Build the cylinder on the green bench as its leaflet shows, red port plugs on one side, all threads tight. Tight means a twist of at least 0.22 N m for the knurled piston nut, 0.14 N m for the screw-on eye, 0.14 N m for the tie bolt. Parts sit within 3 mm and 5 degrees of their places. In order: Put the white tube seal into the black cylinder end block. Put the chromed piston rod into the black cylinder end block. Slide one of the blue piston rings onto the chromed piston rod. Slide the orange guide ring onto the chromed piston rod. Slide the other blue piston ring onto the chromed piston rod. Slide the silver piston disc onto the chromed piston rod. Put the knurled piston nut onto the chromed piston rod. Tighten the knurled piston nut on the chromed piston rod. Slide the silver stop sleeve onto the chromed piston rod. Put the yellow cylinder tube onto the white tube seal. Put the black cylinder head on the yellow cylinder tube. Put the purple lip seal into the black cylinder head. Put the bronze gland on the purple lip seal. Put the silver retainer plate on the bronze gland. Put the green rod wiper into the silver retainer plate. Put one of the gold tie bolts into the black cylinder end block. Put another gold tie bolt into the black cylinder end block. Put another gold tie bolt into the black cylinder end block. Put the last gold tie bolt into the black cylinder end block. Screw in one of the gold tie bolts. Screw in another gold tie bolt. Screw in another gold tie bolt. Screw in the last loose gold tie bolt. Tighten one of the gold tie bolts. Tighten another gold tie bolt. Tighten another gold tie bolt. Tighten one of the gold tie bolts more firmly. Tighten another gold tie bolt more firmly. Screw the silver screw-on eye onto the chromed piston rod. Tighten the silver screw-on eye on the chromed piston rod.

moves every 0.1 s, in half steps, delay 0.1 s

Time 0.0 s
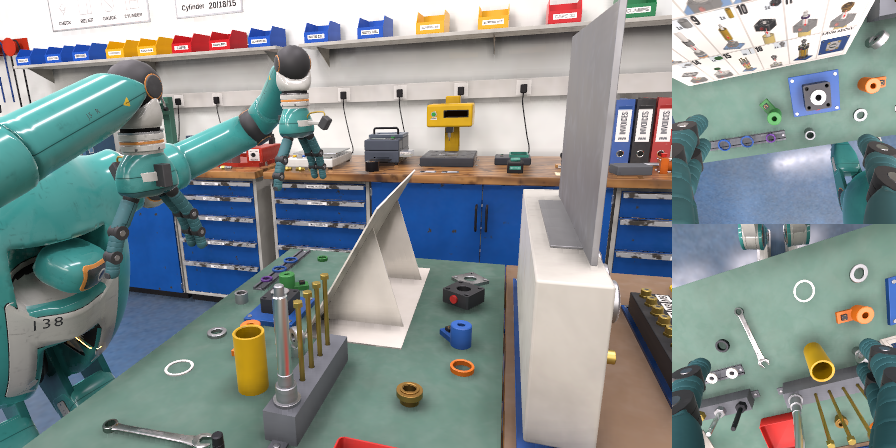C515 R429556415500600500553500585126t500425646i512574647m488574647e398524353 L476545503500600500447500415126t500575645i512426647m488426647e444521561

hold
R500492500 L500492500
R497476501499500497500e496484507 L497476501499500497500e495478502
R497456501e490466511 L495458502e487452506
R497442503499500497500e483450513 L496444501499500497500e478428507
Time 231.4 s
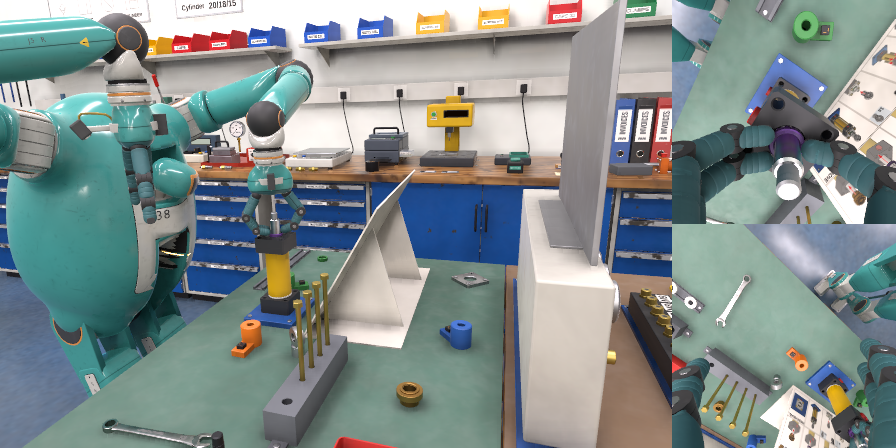C515 R423540426500600500458500591126t500424645i512574647m488574647e363494383 L463571485500600500598500519021t500522631i512484631m488484631e472492557

Lt500502499i500497500m500497500
Lt500504499i500495500m500495500
Lt500505499i500495500m500495500
Lt500507499i500490500m500490500
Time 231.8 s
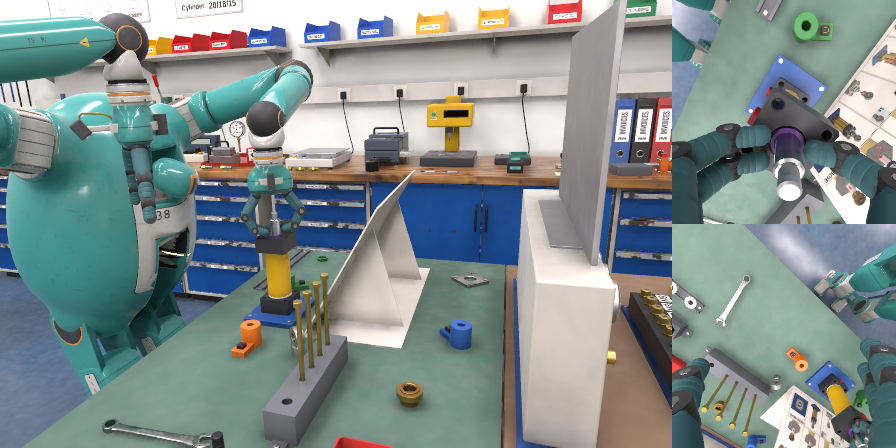C515 R423540426500600500458500591126t500424645i512574647m488574647e363494383 L462571485500600500598500519027t500525630i512481631m488481631e472492557

Lt500504500
Lt500502500
hold
hold
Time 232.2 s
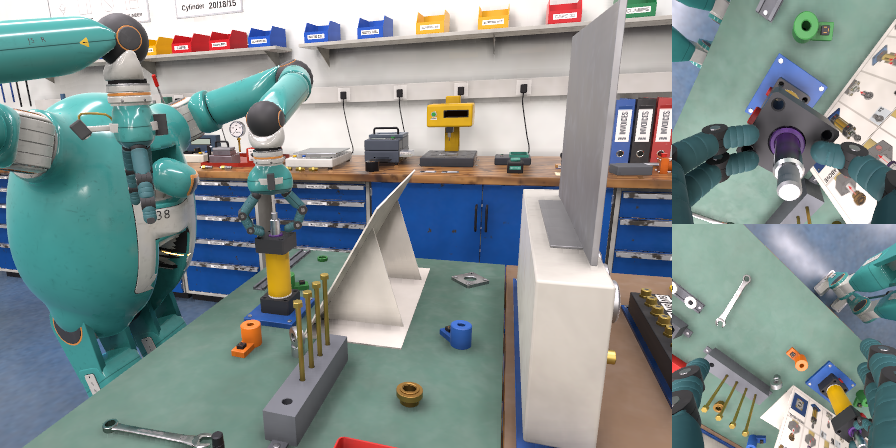C515 R423540426500600500458500591126t500424645i512574647m488574647e363494383 L463571485500600500598500519040t500530629i512472631m488472631e472492557

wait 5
R528504493500506500500t500509500i500491500m500491500 L498488499
R558510486500514500500t500513500i500488500m500488500 L497476503
R580514483500518500500t500512500m500489499 L497470516500502500500
R594514484500520500500t500509500i500491499m500490499 L493470532500504500500
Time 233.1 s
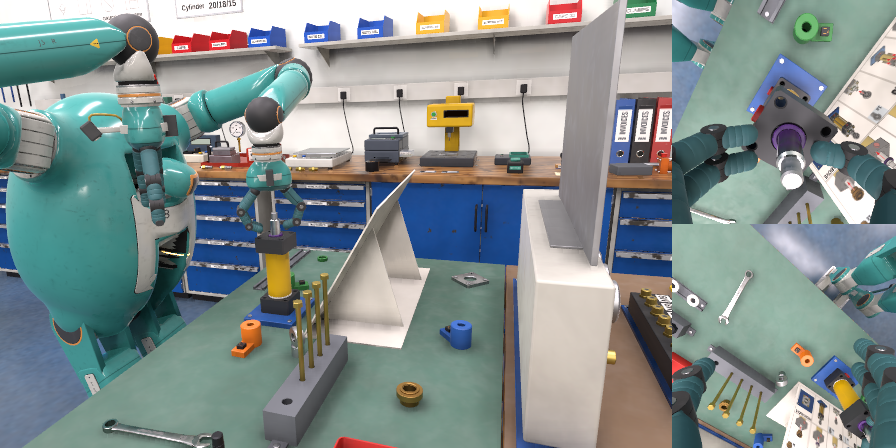C515 R429540424500600500462500593118t500432646i512566648m488566647e368495383 L462569486500600500598500519040t500529630i512472631m488472631e471491558

R603514482500522500500t500507500i500490500m500489500 L485464550500506500500
R606516481498524499500t500506500i500490500m500488500e578512525 L477456566500508500500
R603516482499524497500t500506500i500489500m500488500e576508530 L477450574500510500500
R601514484499522497500t500506499i500489499m500489497 L478446577502510501500
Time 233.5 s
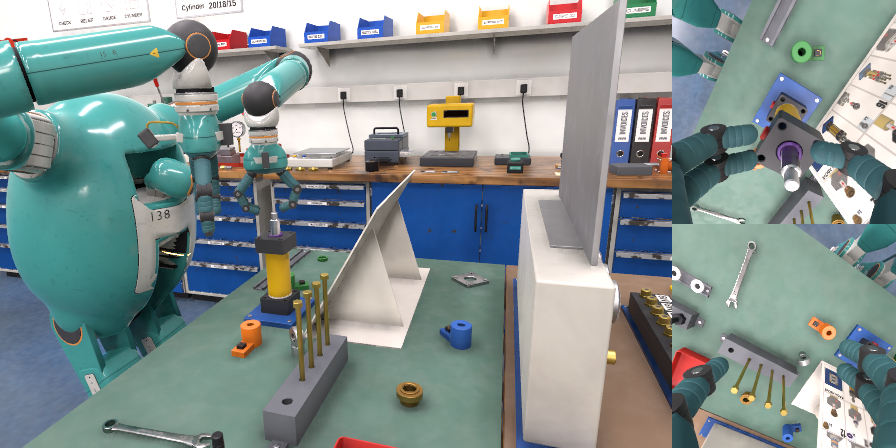C515 R451544420499600501478499598095t500442646i512555647m488553647e386499387 L459561496501600500599499514040t500529630i512472631m488472631e471485569

R601518484498522499500t500507500i500489496m500488492 L475448578502510501500
R601518482499522497500t500508500i500488490m500487487 L473446580501510503500
R594516484499522497500t500508498i500488485 L479446581501510503500
R585512485499520497500t500509494i500496493 L486450584502510501500
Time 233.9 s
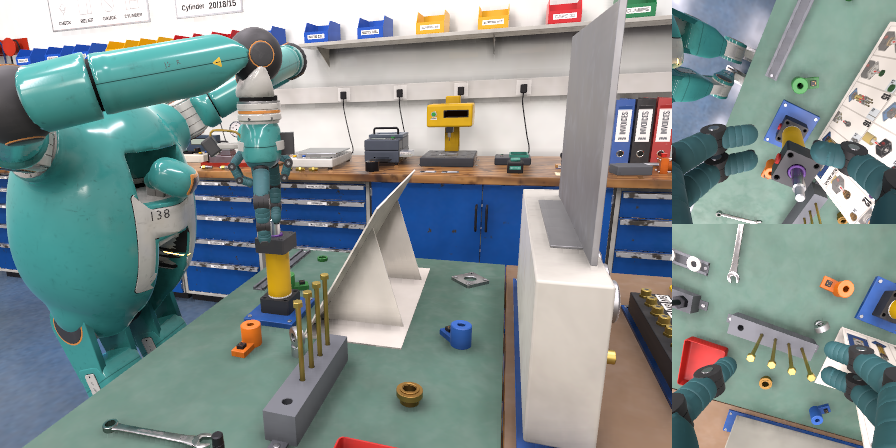C515 R473548416499600501495499600072t500450646i512540643m488537640e403502396 L454549513501600500600499507040t500529630i512472631m488472631e466479587

R570510488499516497500t500509491i500497493m500498495 L505464586502512501500
R550508490499512497500t500510488i500498496m500499497 L525478587502512501500
R527504494t500504494 L541490584500510500500
Rt500503495 L551496581500510500500e457518578
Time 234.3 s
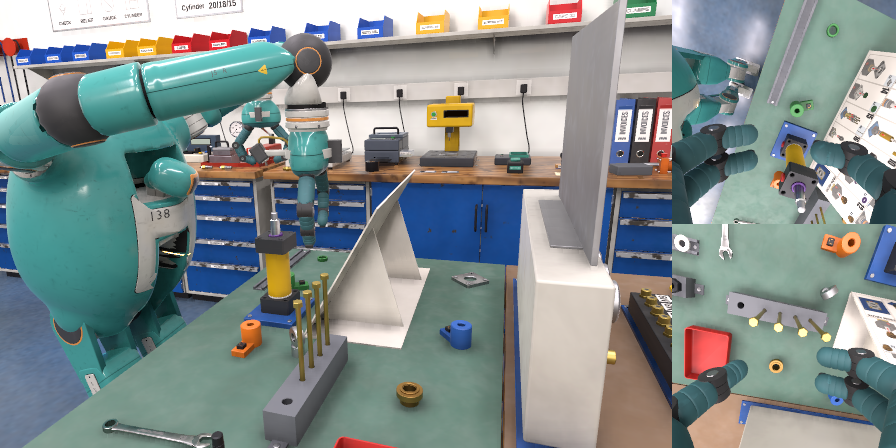C515 R488550414499600501508499600053t500462637i512533632m488532631e415504406 L455540532501600500600499498040t500529630i512472631m488472631e458479608

R501500498498500499500t500502497 L552496577502510501500
Rt500503499i500499500m500499499 L548496569502508501500
R500500500t500504501i500496499m500496498 L538500555502506501500
Rt500500499i500501500m500501500 L527500539
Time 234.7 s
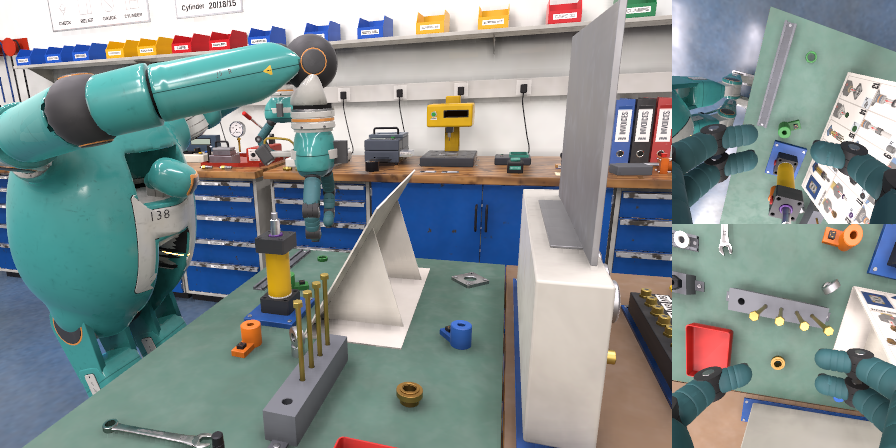C515 R489550413500600500508500600049t500466631i512531630m488532631e416504407 L465539549500600500600500491040t500529630i512472631m488472631e449484623

Rt500500498m500501501 L514500520501502498500
Rt500499497m500502501
L500500500
hold
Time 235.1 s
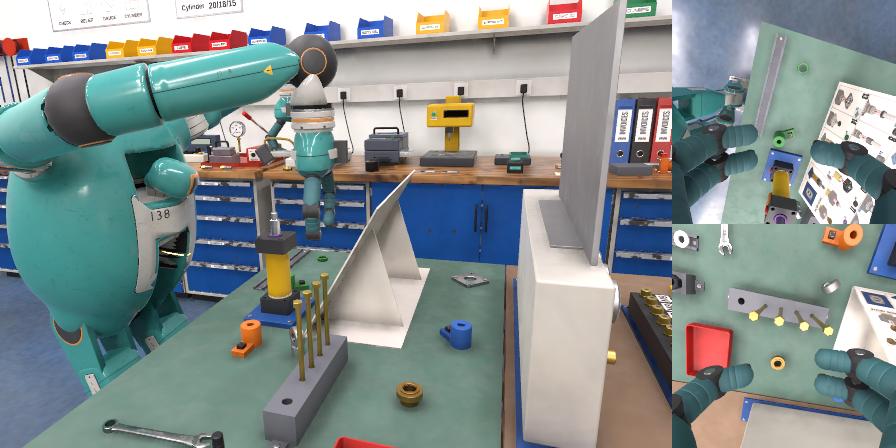C515 R489550413500600500508500600048t500467631i512531630m488532631e416504407 L469539555500600500599500489040t500529630i512472631m488472631e446485626

B501500500
B509500500
B524501501
B539501501
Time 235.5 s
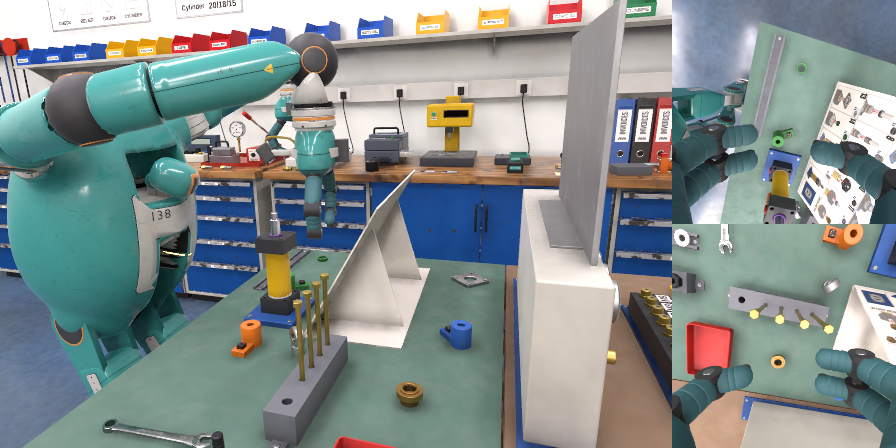C515 R490550413501600500508500600048t500467629i512532630m488532631e417504407 L470539554501600500599499489040t500529630i512472631m488472631e448485626

B548501501
B551501501
B546502501
B534501501
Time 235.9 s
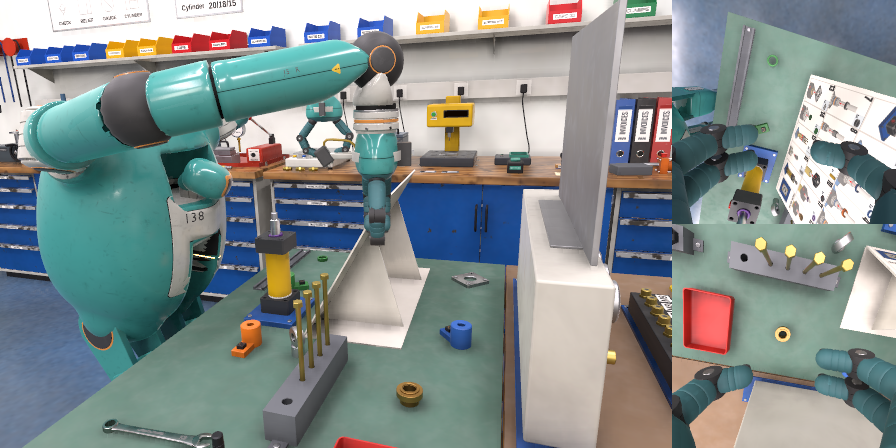C515 R513551406500600500508500600048t500467629i512532630m488532631e436504401 L492540548500600500599500489040t500529630i512472631m488472631e466485620

B518501501
hold
hold
hold
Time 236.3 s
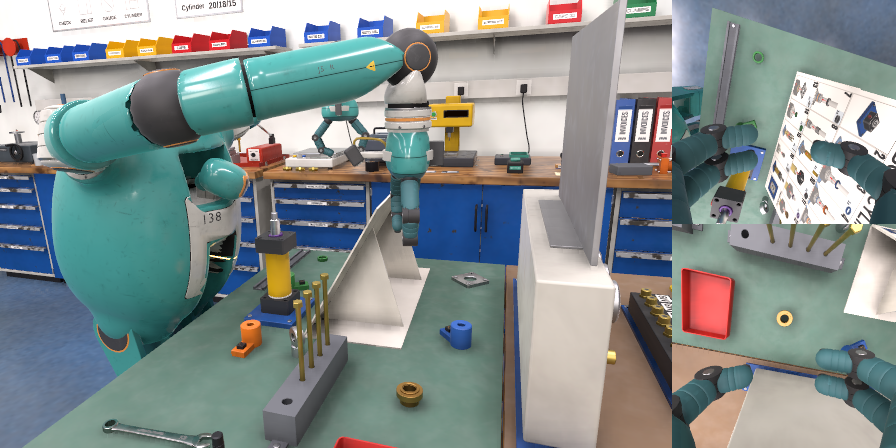C515 R520551405500600500508500600048t500467629i512532630m488532631e446504398 L499540546500600500599500489040t500529630i512472631m488472631e475485617

hold
hold
hold
hold
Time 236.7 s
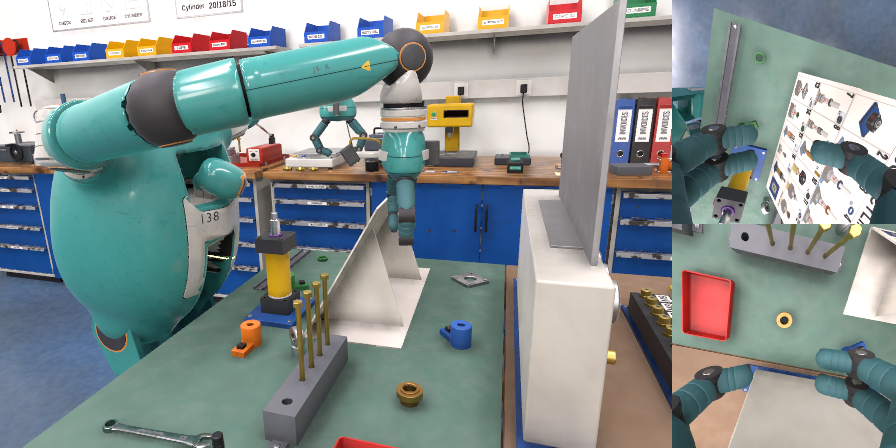C515 R519551405500600500508500600048t500467629i512532630m488532631e445504398 L498540546500600500599500489040t500529630i512472631m488472631e475485618

hold
hold
hold
R500524500
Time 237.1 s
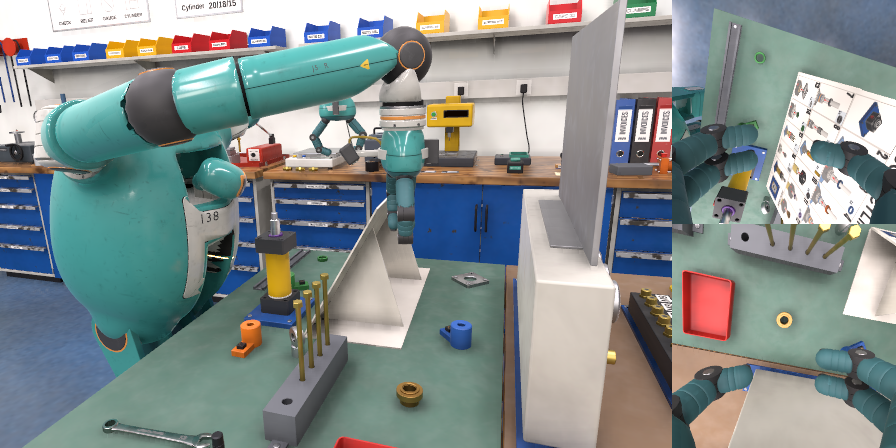C515 R519550405500600500508500600048t500467629i512532630m488532631e445504398 L498539546501600500599499489040t500529630i512472631m488472631e475485618

R500550500
R500572500
R504580501
R504588501
